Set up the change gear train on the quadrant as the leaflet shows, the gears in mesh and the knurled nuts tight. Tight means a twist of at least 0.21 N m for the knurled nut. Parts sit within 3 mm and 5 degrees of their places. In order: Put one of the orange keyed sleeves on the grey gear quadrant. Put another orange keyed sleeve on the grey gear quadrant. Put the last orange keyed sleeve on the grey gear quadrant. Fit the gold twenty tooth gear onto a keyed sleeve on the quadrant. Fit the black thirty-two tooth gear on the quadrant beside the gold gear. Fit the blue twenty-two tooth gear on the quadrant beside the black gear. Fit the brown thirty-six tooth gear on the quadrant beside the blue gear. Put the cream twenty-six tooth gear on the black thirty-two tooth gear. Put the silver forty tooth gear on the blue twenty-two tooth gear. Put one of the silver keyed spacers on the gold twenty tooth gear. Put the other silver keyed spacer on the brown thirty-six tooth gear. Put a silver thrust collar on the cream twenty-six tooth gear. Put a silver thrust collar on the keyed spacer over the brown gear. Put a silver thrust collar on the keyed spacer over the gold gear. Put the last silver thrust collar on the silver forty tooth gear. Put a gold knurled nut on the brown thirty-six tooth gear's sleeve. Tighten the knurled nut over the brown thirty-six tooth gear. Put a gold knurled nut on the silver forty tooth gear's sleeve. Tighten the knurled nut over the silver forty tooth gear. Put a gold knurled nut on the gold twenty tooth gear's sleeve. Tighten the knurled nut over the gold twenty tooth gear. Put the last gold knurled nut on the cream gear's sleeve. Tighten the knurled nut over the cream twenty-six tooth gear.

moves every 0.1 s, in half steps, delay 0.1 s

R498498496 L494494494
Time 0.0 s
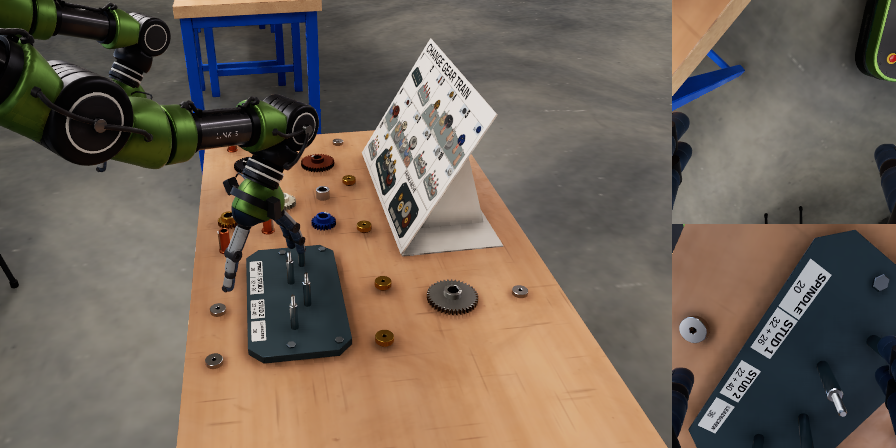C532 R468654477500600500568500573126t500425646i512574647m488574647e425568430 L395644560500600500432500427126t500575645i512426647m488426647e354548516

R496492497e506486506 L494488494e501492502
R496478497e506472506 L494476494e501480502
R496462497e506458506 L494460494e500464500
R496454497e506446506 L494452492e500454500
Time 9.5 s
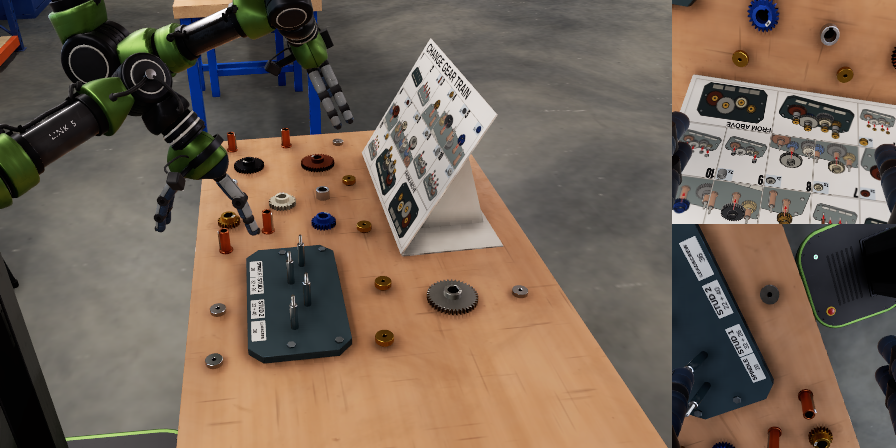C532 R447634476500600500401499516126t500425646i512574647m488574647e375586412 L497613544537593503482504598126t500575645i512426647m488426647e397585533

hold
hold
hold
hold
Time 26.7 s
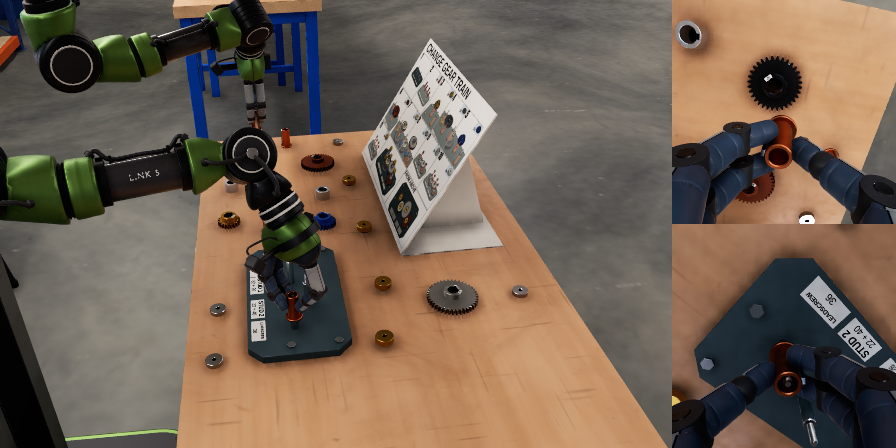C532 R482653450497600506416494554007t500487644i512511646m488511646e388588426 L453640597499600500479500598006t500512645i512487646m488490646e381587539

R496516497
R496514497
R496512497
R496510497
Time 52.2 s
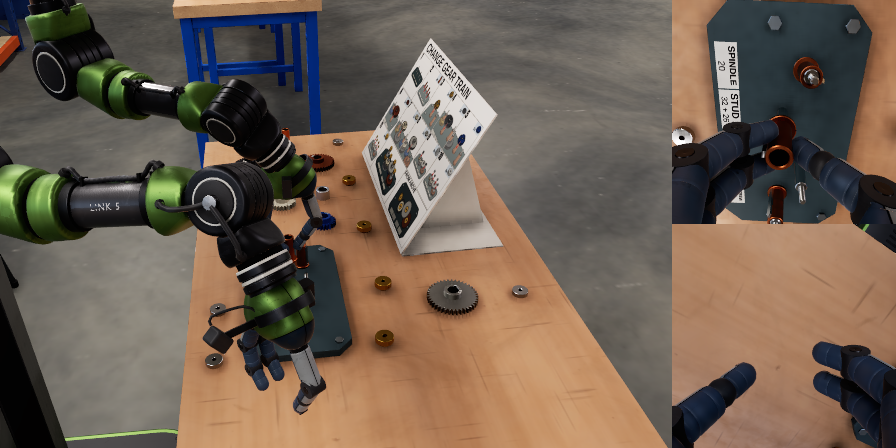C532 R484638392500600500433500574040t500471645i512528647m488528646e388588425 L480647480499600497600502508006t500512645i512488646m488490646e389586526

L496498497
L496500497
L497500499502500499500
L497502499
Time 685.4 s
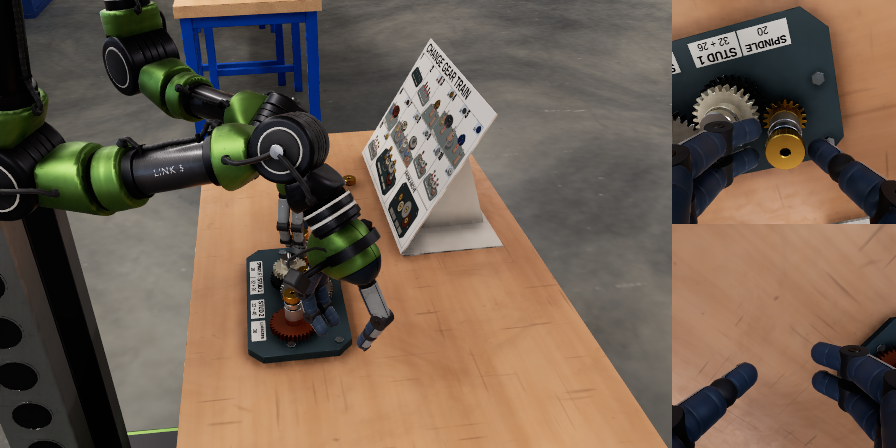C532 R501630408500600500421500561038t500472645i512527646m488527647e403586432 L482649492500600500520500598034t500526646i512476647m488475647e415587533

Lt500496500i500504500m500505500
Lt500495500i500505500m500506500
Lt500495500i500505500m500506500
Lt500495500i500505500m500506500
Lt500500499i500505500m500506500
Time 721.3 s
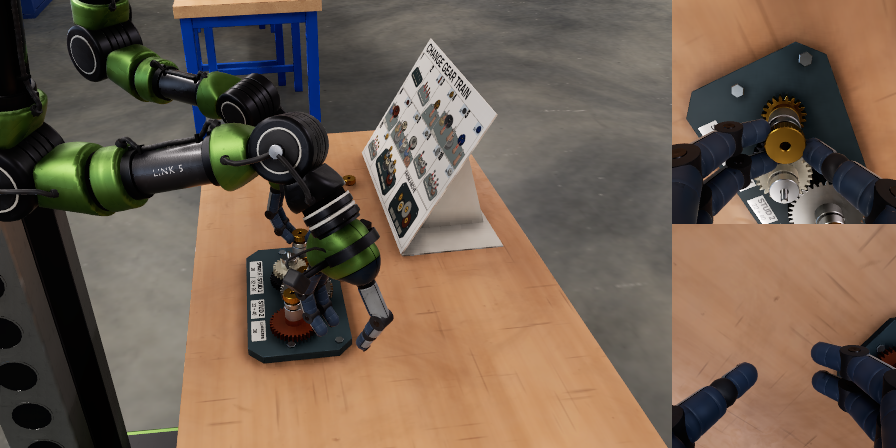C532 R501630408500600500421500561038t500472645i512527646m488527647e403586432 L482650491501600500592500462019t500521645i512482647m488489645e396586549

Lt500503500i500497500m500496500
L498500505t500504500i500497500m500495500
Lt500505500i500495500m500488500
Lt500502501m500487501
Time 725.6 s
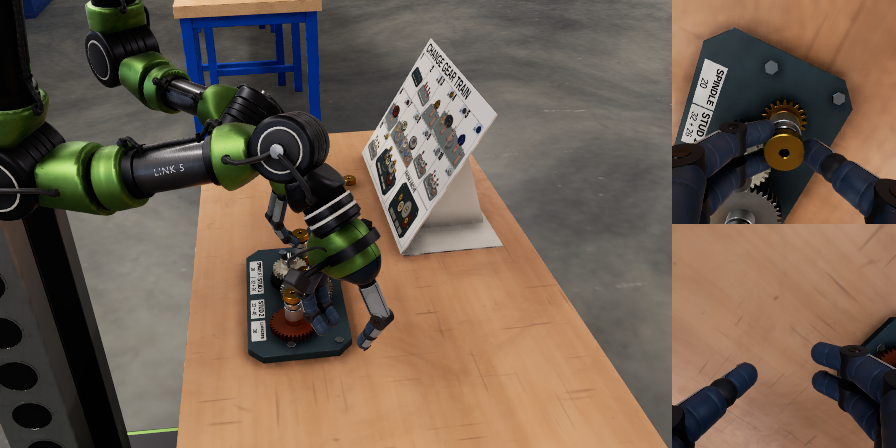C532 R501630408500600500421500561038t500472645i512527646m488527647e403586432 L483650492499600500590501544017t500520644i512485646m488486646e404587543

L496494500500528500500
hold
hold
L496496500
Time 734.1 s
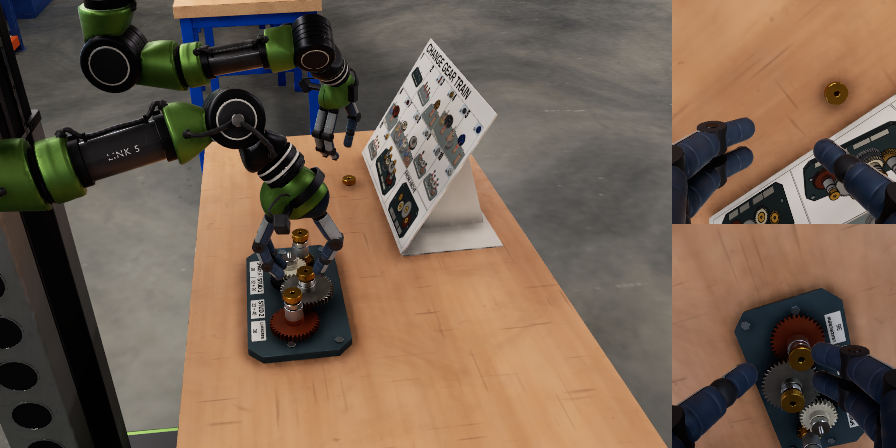C532 R485633446500600500400500506038t500472645i512527646m488527647e387580416 L500640557499600499556501583042t500530645i512471647m488471647e404588539

R485526531502486499500 L520546571502470499500
R489532522502490499500 L511560546502480499500
R490532512 L505562527
R493528504 L501554511500494500500
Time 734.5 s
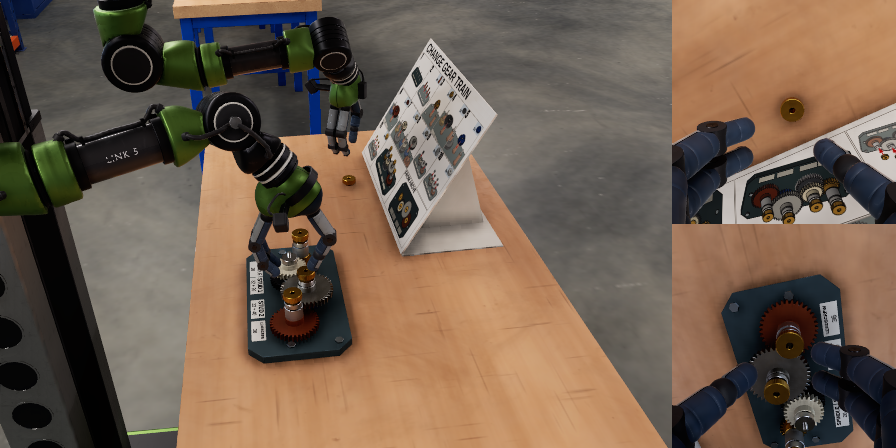C532 R483636451501600500400501498038t500472645i512527646m488527647e387580413 L504646570500600499540501592042t500530645i512471647m488471647e411588539

R496522500 L499544503
R497516499 L498532501
R499510498 L496522500
R500506500500500500500
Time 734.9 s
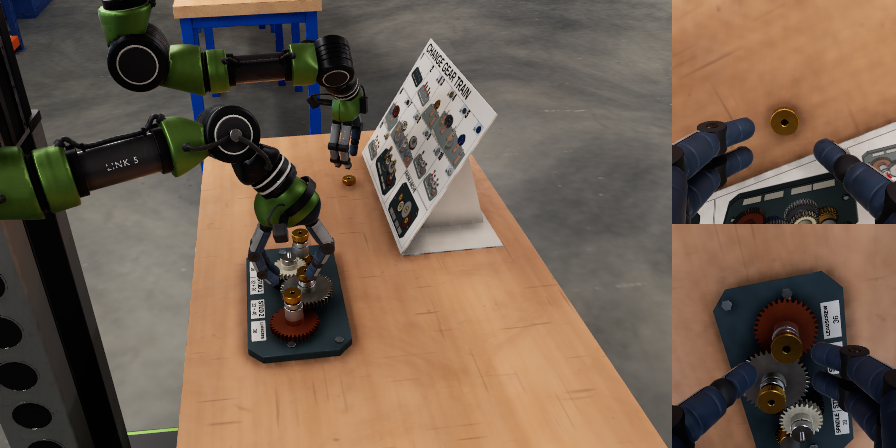C532 R482641452501600500400501496038t500472645i512527646m488527647e387580412 L504654571499600499538501593042t500530645i512471647m488471647e413588540

L497506499
hold
hold
hold
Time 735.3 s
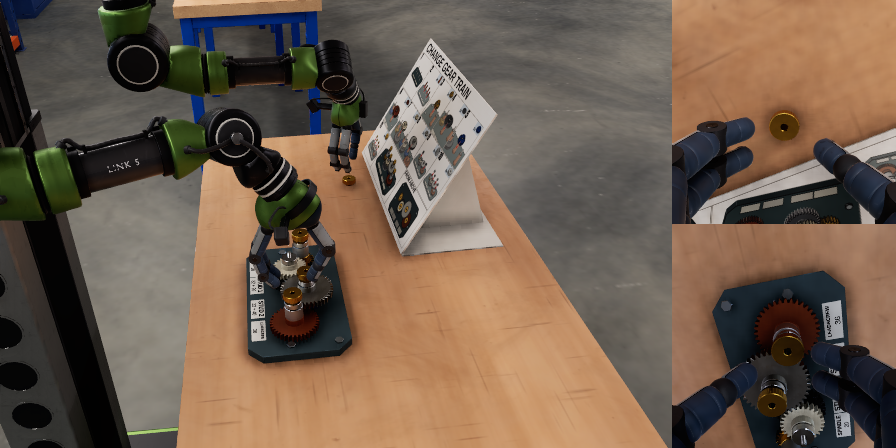C532 R482641452501600500400501497038t500472645i512527646m488527647e387580413 L504655571499600499538501593042t500530645i512471647m488471647e413588540

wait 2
R496504497 L500510500
R495510496 L501522502
R493520495 L501534502
R493528495 L501540502
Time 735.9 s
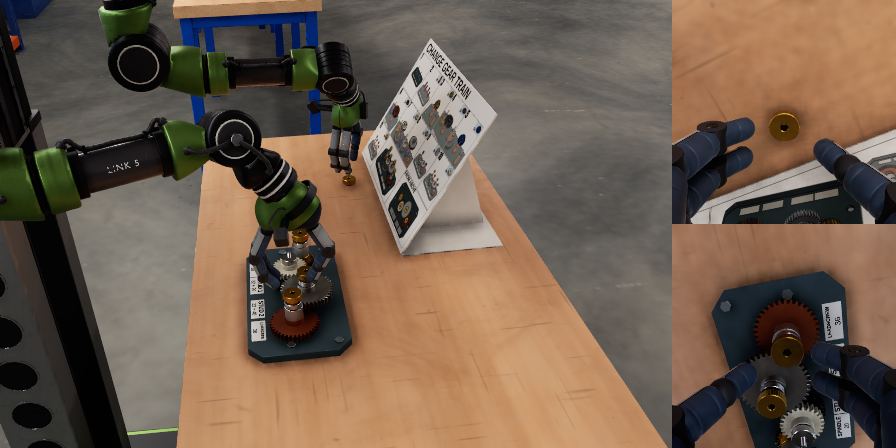C532 R482642451501600500400501496038t500472645i512527646m488527647e387580413 L504657571500600499538501593042t500530645i512471647m488471647e413588540

R494530497 L501540502
R496530497 L501534502
R497524499 L500526500
R498520501 L497520499
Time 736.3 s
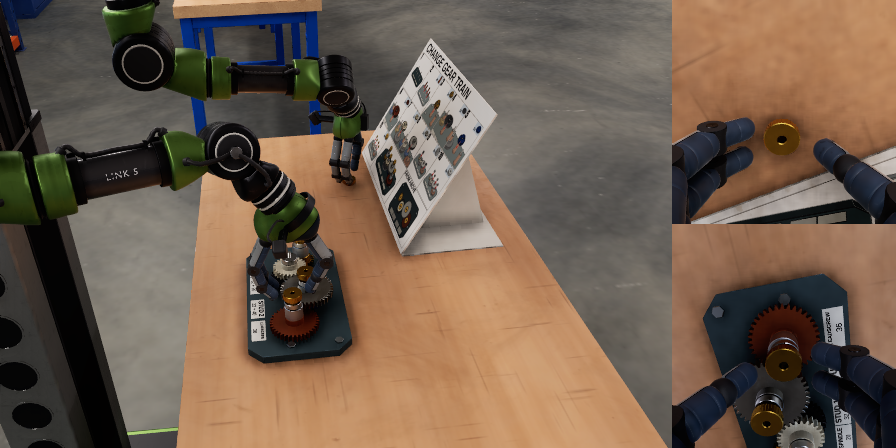C532 R482647451500600500400500497038t500472645i512527646m488527647e387580413 L505663571499600499538501593042t500530645i512471647m488471647e415587540

R499514503 L497516499
L497512499
R498504501
hold
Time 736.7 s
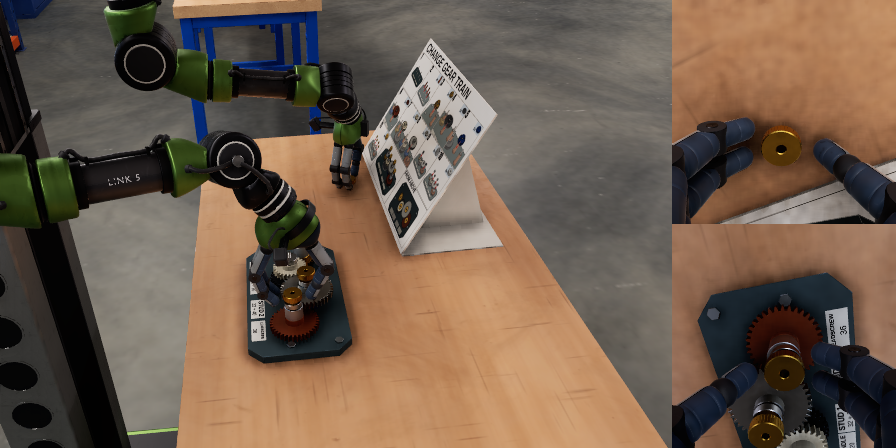C532 R482649451501600500400501496038t500472645i512527646m488527647e387580413 L505666571499600499538501593042t500530645i512471647m488471647e416587540

hold
hold
Rt500503501i500497501m500495500
Rt500504501i500496501m500494500
Rt500504500i500496500
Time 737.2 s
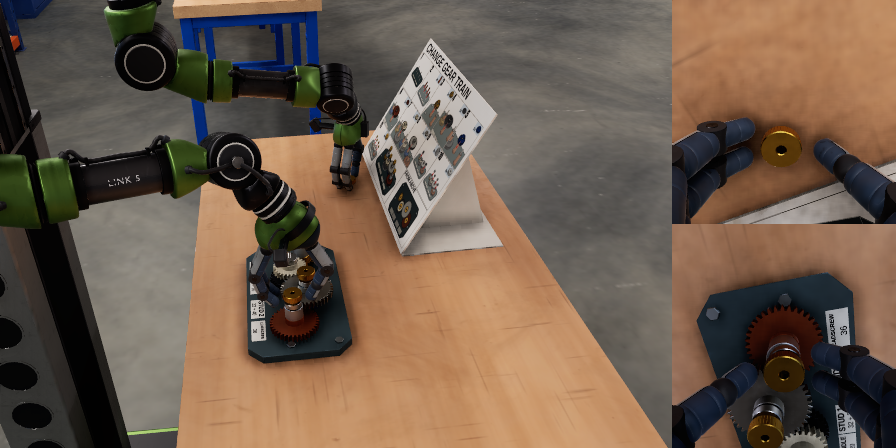C532 R482650451501600500400501496037t500473645i512527646m488527647e387580413 L505666571500600499538501593042t500530645i512471647m488471647e416587540

Rt500505500i500494500m500494500
Rt500506500i500494500m500494500 Lm500501500
Ri500495500m500494500
Rt500500499i500494500m500494500
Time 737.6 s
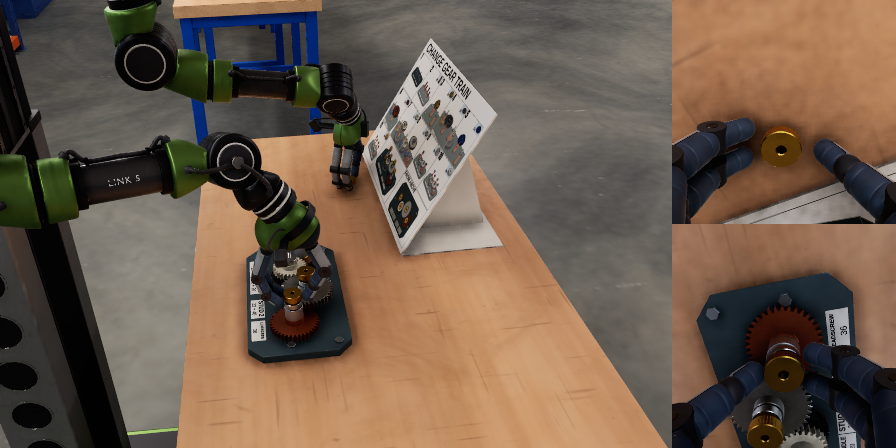C532 R482650451501600500400501496025t500478646i512521647m488519647e387580413 L505666571500600499538501593042t500530645i512471647m488471647e416587540

Ri500494500m500499500
R498500501500502500500t500502499i500499499m500498499
R498500501500514500500t500515496i500492497m500490496
R500500500500528500500t500526490i500484493m500482492
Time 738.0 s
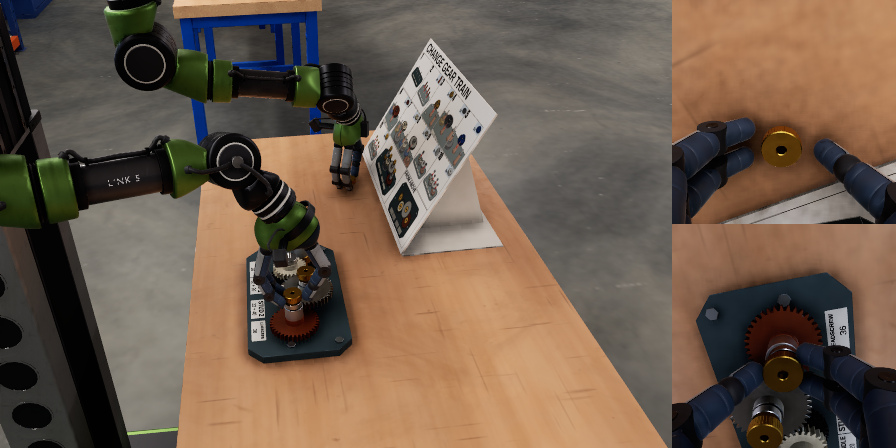C532 R482650451501600500400501497022t500478645i512517647m488517647e387580413 L505666571500600499538501593042t500530645i512471647m488471647e416587540

R499498498500540500500 Li500499500
R497498499500546500500t500525488i500481492m500480491
R497498499500548500500t500527486i500479491m500478490 Lm500499500
R497498499499550498500t500530484i500477489m500476489
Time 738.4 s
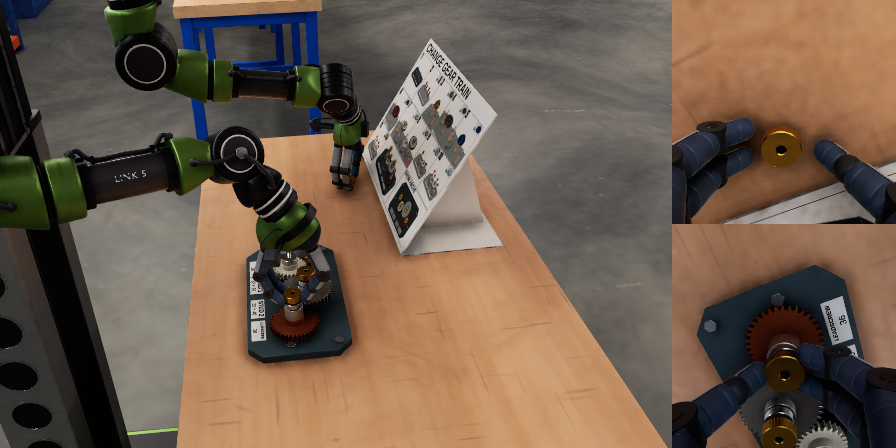C532 R482650451500600500401500517017t500481645i512517646m488515646e390581412 L505666571499600499538501593042t500530645i512471647m488471647e416587540

R497498499499550498500
R496498500500550500500 Lt500500501
R496498500500550500500t500529485
R496498500500550500500
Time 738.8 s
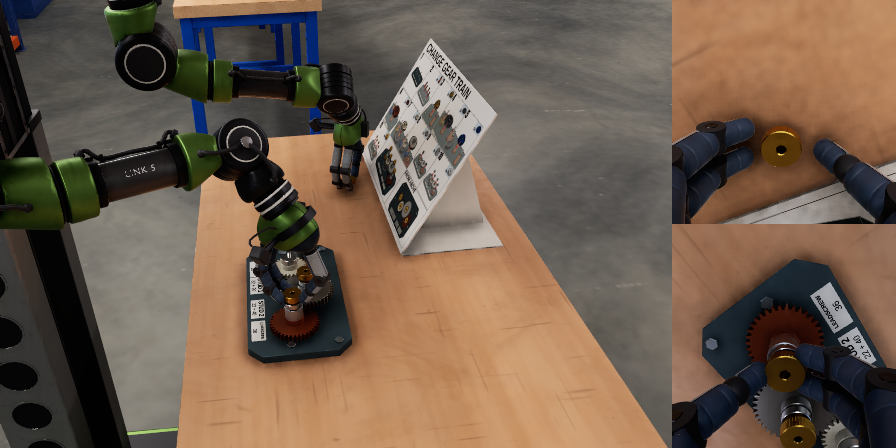C532 R482650451501600500409500542017t500482645i512516646m488515646e393582411 L505666571499600500538501593042t500530646i512471646m488471647e416587540

R496498500498538501500 Lt500501500
hold
hold
R496498500500506500500
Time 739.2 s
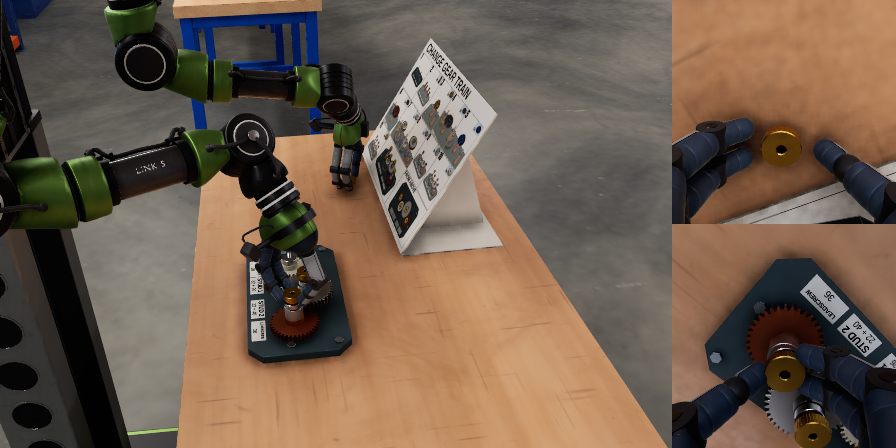C532 R482650451500600500418500557017t500482645i512516646m488515646e397583412 L505666571500600500538500593042t500530646i512471646m488471647e416587540

hold
hold
Rt500523489i500483493m500482492 Lt500496500i500504500m500504500
Rt500508497i500494498m500494498 Lt500495500i500505500m500505500
Rt500499500i500501500m500501500
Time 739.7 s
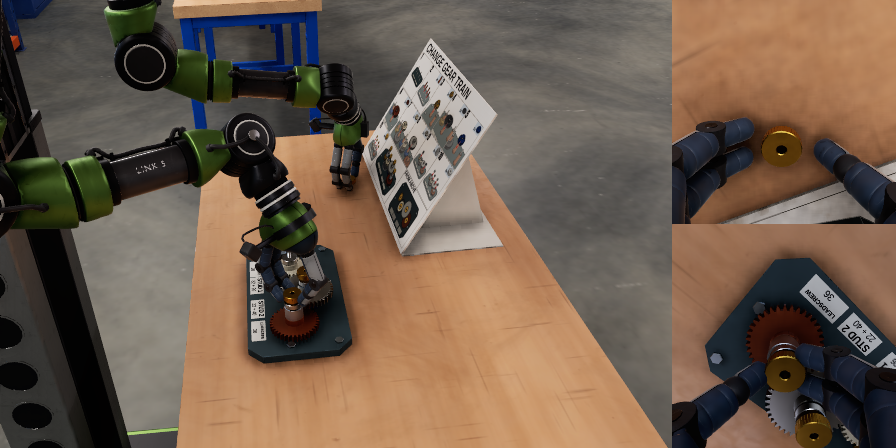C532 R482650451501600500418500558017t500481645i512516646m488515646e397583412 L505666571500600500538500593042t500530646i512471647m488471647e416587540

Rt500498500i500502500m500502500 Lt500495500i500505500m500505500
Rt500498500i500504500m500503500 Lt500495500i500505500m500505500
Rt500497500i500504500m500504500 L497500499500500500500t500495500i500505500m500505500
Rt500493500i500508500m500509500 Lt500495500i500505500m500505500
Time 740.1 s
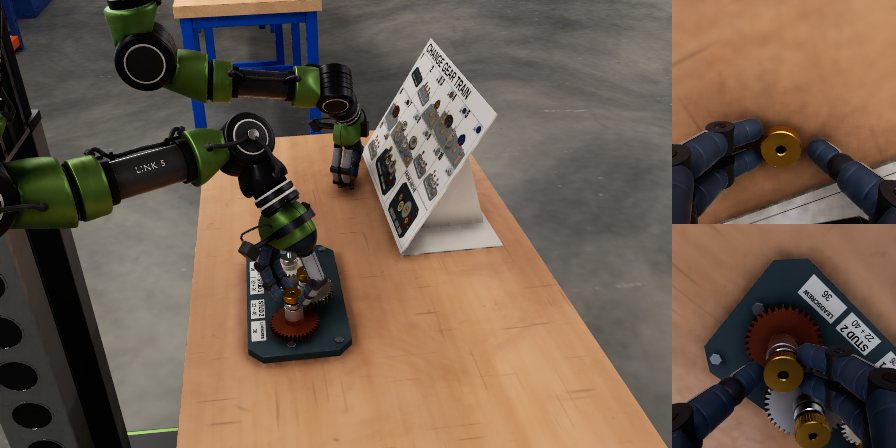C532 R482650451501600500419500558023t500478645i512518646m488518646e397583412 L505666571500600500538500593030t500524646i512477646m488477647e416587540

Rt500492500 Lt500495500i500505500m500505500
Rt500497500m500506500 Lt500495500i500505500m500505500
Ri500503500 Lt500499500i500501500m500501500
Lt500495498i500503499m500503499
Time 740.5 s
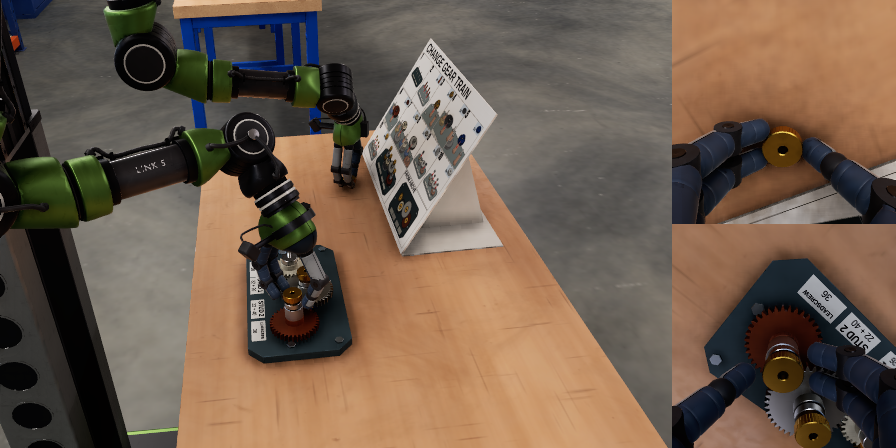C532 R482650451500600500419500559038t500471645i512526646m488526646e397583412 L505666571500600500538500593022t500520646i512482647m488482647e416587540

Lt500490496i500507497m500507497
Lt500486494i500510496m500510496
hold
Lt500488496i500510497
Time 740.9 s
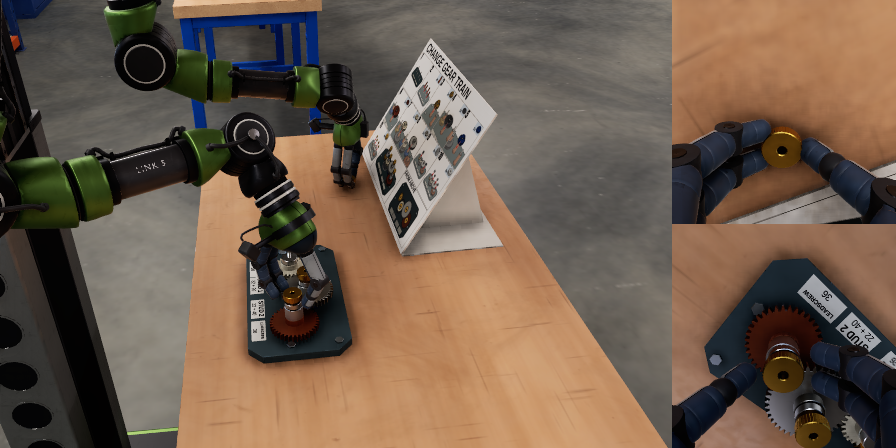C532 R482650451500600500419500559038t500472645i512527646m488527646e397583412 L505666571500600500538500593019t500519645i512482646m488483646e416587540

hold
hold
R498486501 L500488500
R498470501 L499474498
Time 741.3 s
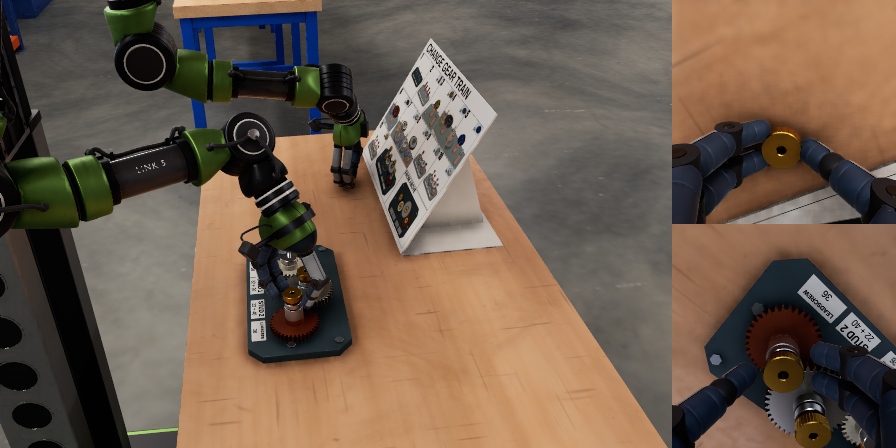C532 R482650451500600500419500559038t500472645i512527646m488527646e397583412 L505666571499600500538500593019t500518645i512482646m488483646e416587540

R498448501 L498454496
R502432499 L495442491500502500500
R505426484 L490442476500504500500
R514432467 L487450459500506500500
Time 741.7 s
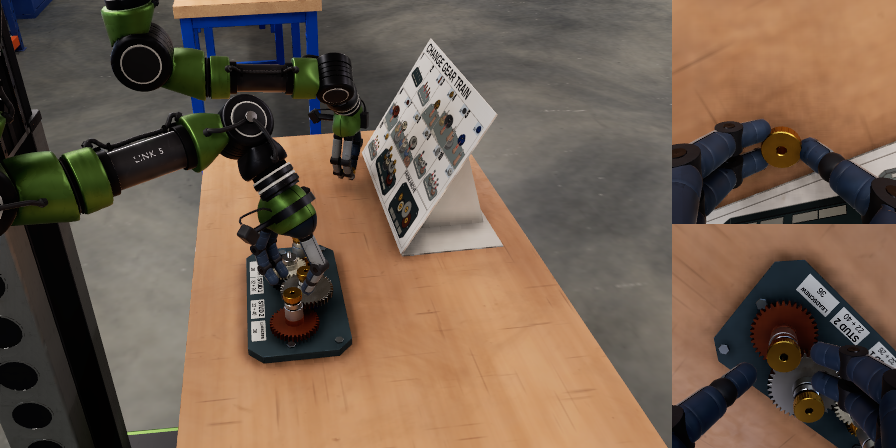C532 R482642451501600500419501559038t500472645i512527646m488527646e396583412 L504660571500600500538500592019t500518645i512482646m488483646e414588540

R519452447 L483462446500506500500
R526472434500502500500 L480474436500508500500
R530482425 L480478432500508500500
R534486423 L478480428498508501500
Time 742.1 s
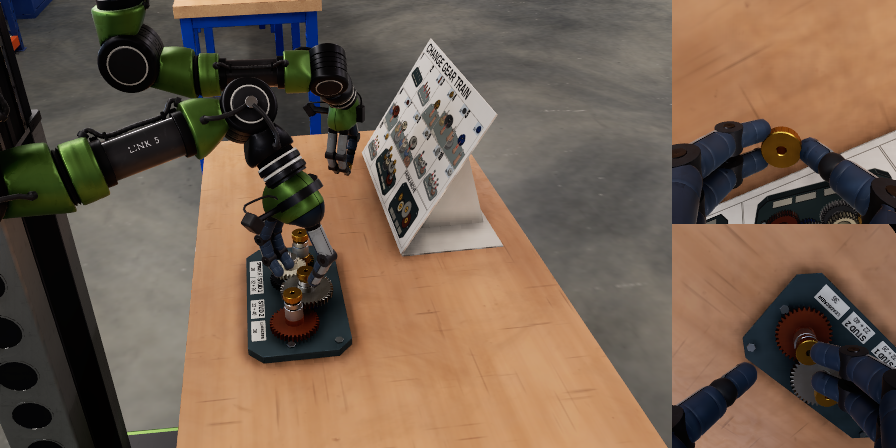C532 R485634443500600500419500559038t500472645i512527646m488527646e394583415 L502654562500600500542500591019t500518645i512482646m488483646e410588539

R535486420499502498500 L478478428498508501500
R535486420 L479478430498508501500
R536484418499502498500 L480480432498508501500
R536484418 L481480433498508501500
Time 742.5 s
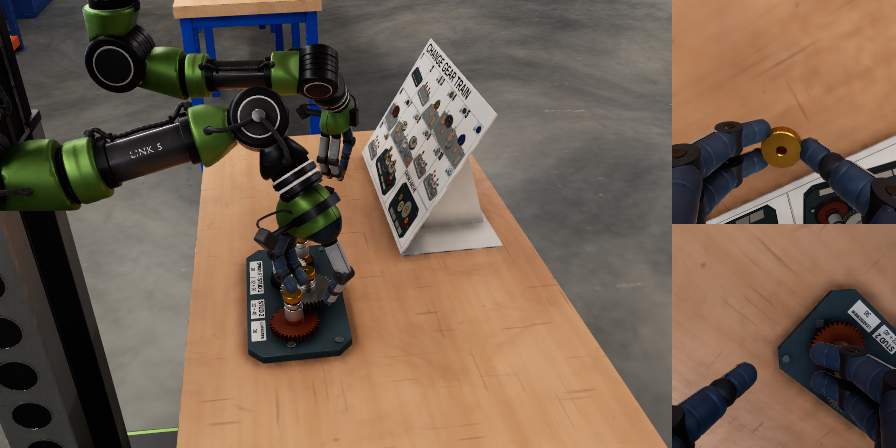C532 R491632431500600501420500560038t500472645i512527646m488527646e392583422 L499651551499600500546500589019t500518645i512482646m488483646e405588539

R535486416497502499500 L479482434498508501500
R534488419 L479482434498508501500
R529492426 L481482433498508501500
R524492438500502500500 L482480432500508500500
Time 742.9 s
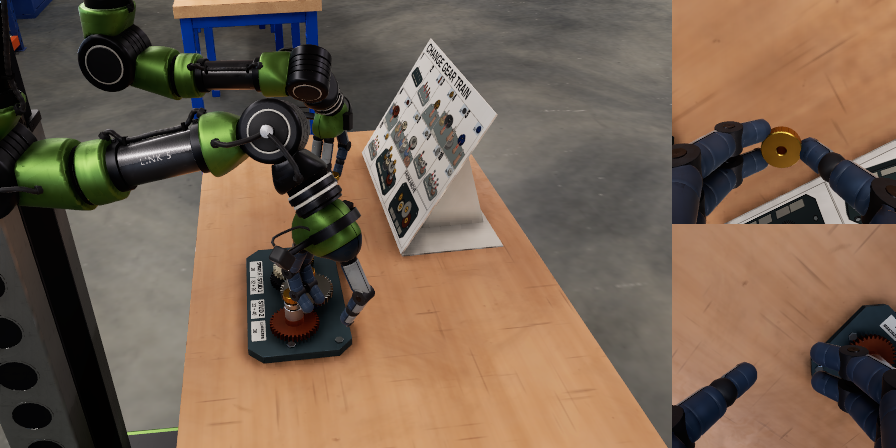C532 R497630418500600500420500560038t500472645i512527646m488527646e396584429 L496648541499600500549501587019t500518645i512482646m488483646e403587540

R519494451 L482480432500510500500
R515494460 L481480433498510501500
R510496472 L480482432498510501500
R506498481 L478482433498508501500
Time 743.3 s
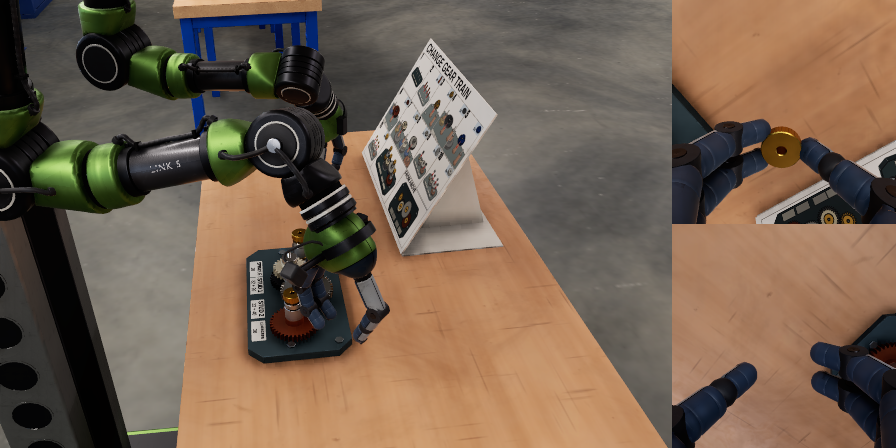C532 R501630410500600500421500561038t500472645i512527646m488527646e401586432 L493645530499600500554501584019t500518645i512482646m488483646e402587541

L477482431498508501500
L477482431498508501500
L478482428498508501500
L480486427498508501500
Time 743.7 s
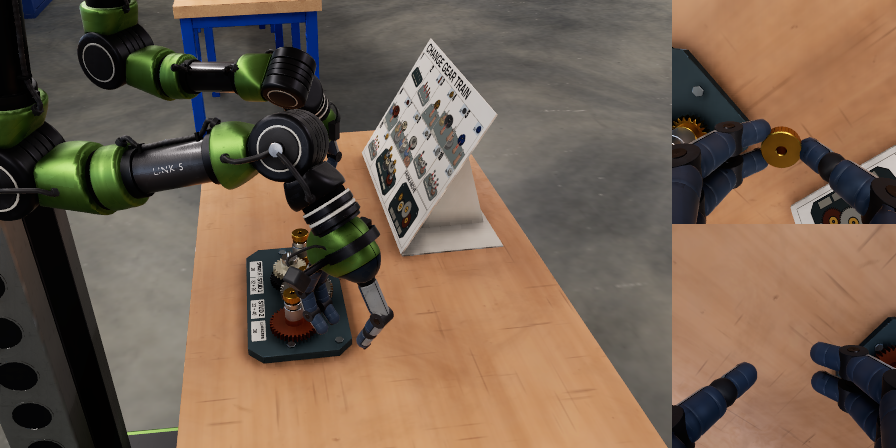C532 R501630408500600500421500561038t500472645i512527646m488527646e403586432 L490642519499600499558501582019t500518645i512482646m488483646e402587542

L480488427498508501500
L480492427498508501500
L478492428500508500500
L476494429500510500500t500489497i500511496m500510497
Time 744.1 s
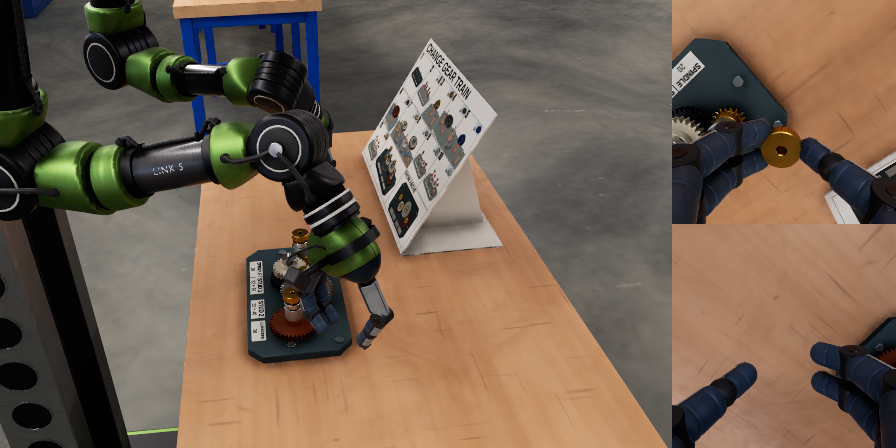C532 R501630408500600500421500561038t500472645i512527646m488527646e403586432 L487641507498600499561502579019t500518645i512482646m488483646e405588542

L476496429498510501500
L476500429498510501500
L476500429498508501500
L476500429498508501500
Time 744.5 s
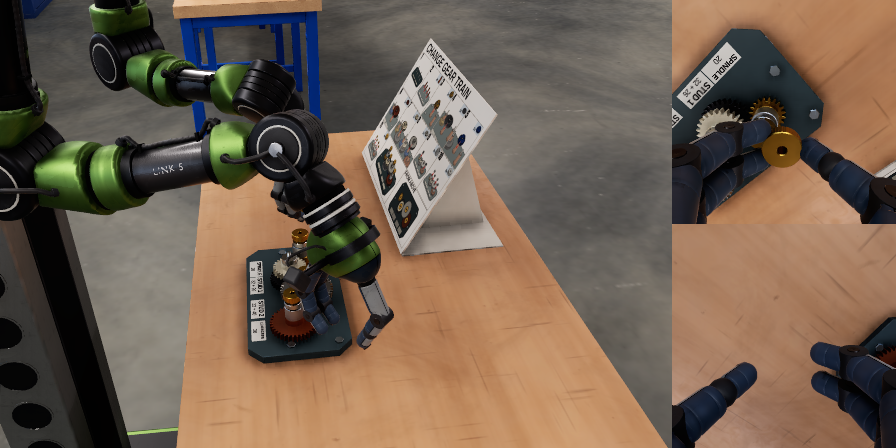C532 R501630408500600500421500561038t500472645i512527646m488527646e403586432 L484640496498600499565502576019t500519645i512482646m488483646e408588540

L478498428498508501500
L478500433498508501500
L483508441498508501500
L486516453
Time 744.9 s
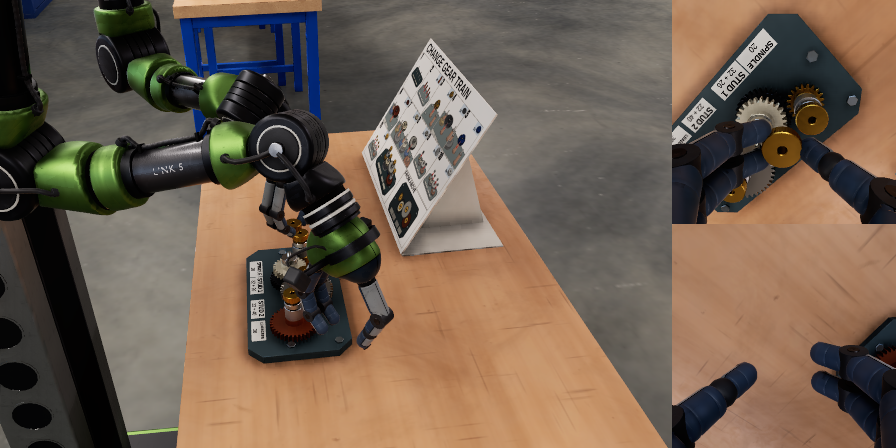C532 R501630408500600500421500561038t500472645i512527646m488527646e403586432 L481641485498600499568502573019t500519645i512482646m488483646e411588537

L490524472
L494524485500502500500
L497520495
L497514499
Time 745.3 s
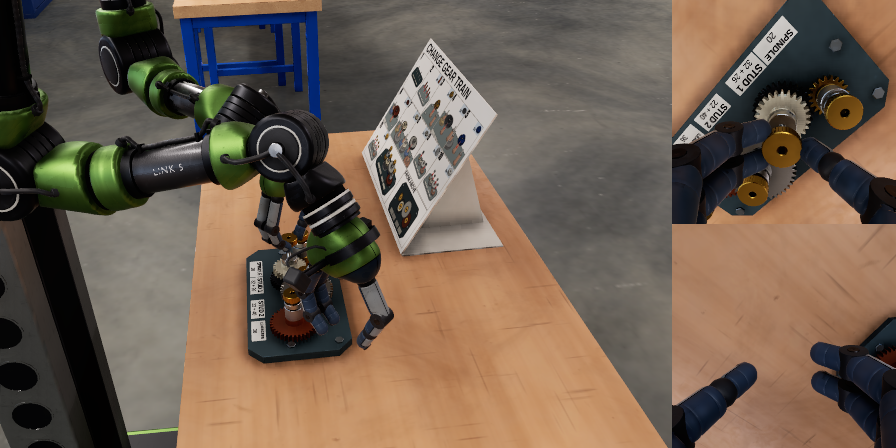C532 R501630408500600500421500561038t500472645i512527646m488527646e403586432 L479644480498600499570502572019t500519645i512482646m488483646e413588534

hold
hold
hold
hold
L496500502
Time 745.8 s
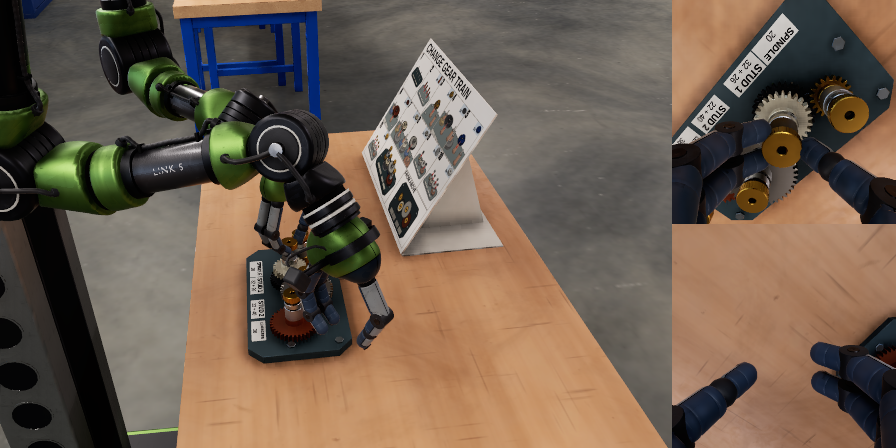C532 R501630408500600500421500561038t500472645i512527646m488527646e403586432 L479646480498600499570502571019t500519645i512482646m488483646e413587534

hold
L494502501501500497500
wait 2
L496500502
hold
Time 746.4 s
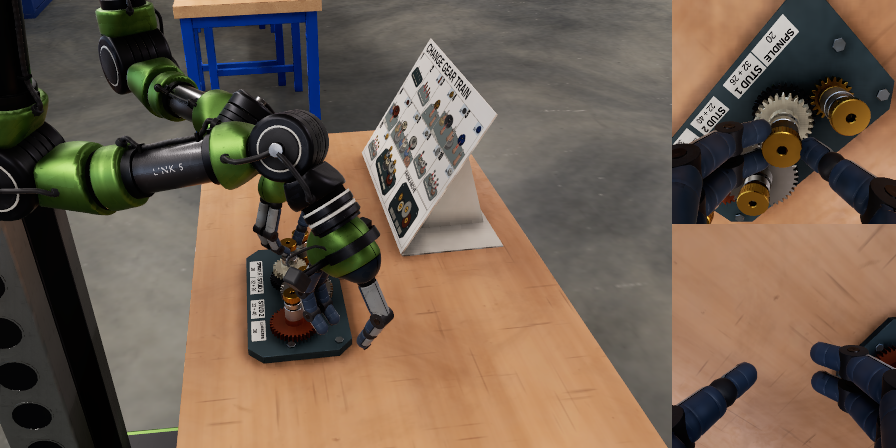C532 R501630408500600500421500561038t500472645i512527646m488527646e403586432 L479646480499600499570501571019t500519645i512482646m488483646e413588535

hold
L498502501
L498504501
L499504503
L499504503
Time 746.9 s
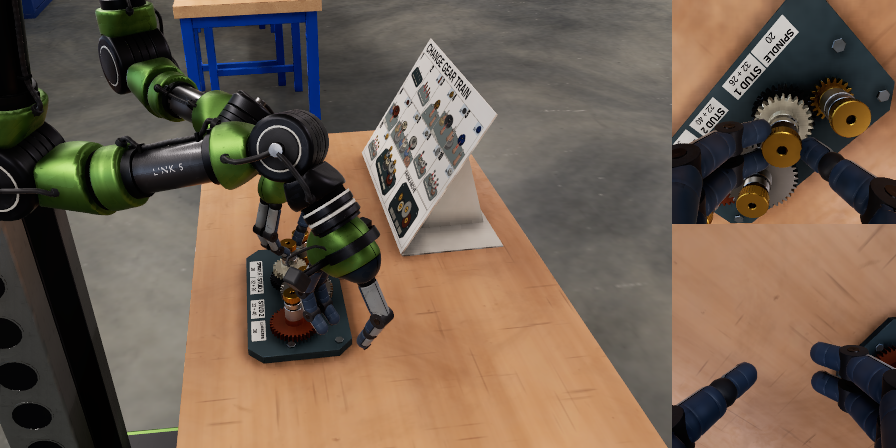C532 R501630408500600500421500561038t500472645i512527646m488527646e403586432 L479647480499600499570501571019t500519645i512482646m488483646e412588535

L498504501
L498504501
L498506501
L498506501
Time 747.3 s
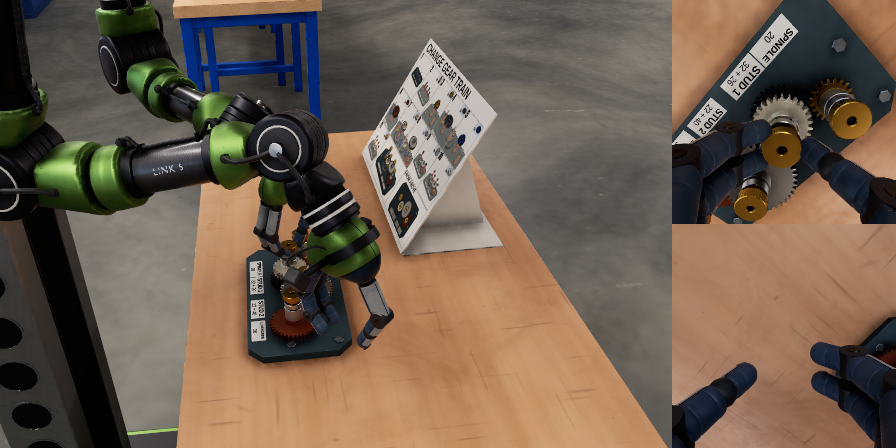C532 R501630408500600500421500561038t500472645i512527646m488527646e403586432 L479647480499600499570501571019t500519645i512482646m488483646e413588535

hold
L498502501
hold
hold
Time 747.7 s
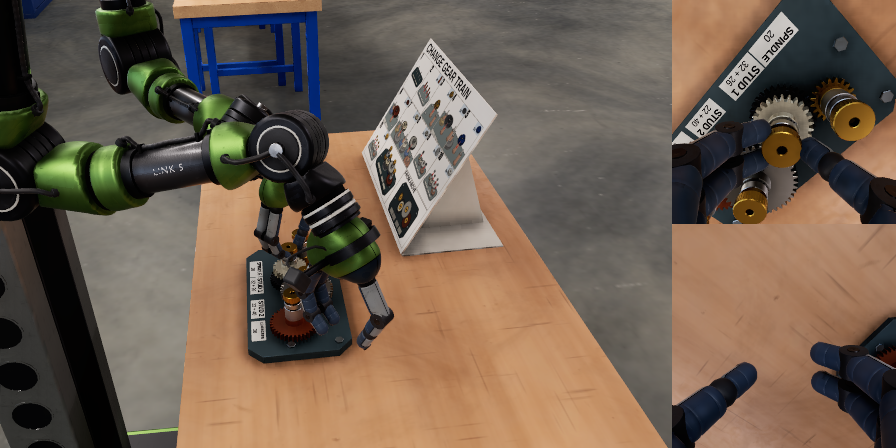C532 R501630408500600500421500561038t500472645i512527646m488527646e403586432 L479648480499600499570501571019t500519645i512482646m488483646e413588534

hold
L496498502500514500500
L496498502500530500500
L496498502500542500500
L497498504500546500500
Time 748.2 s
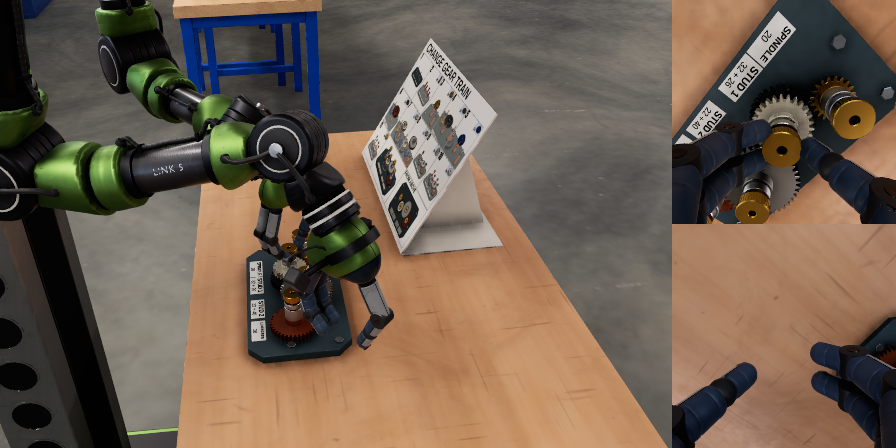C532 R501630408500600500421500561038t500472645i512527646m488527646e403586432 L479648480499600500574501567019t500519645i512482646m488483646e412588535

L497500504500548500500
L497498504500548500500
L496498502500548500500
L496498502499548498500
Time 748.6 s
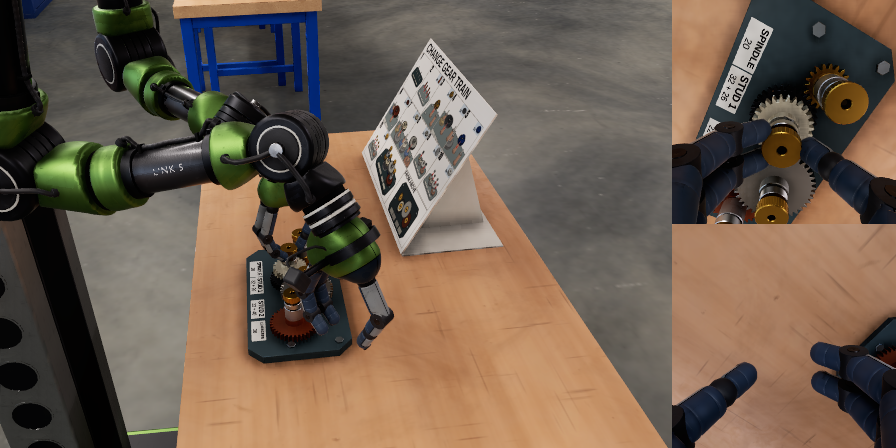C532 R501630408500600500421500561038t500472645i512527646m488527646e403586432 L479648480498600500589502546019t500519645i512482646m488483646e410588538

L496498502499550498500
L499498503499550498500
L499498503500550500500
L498498501500548500500
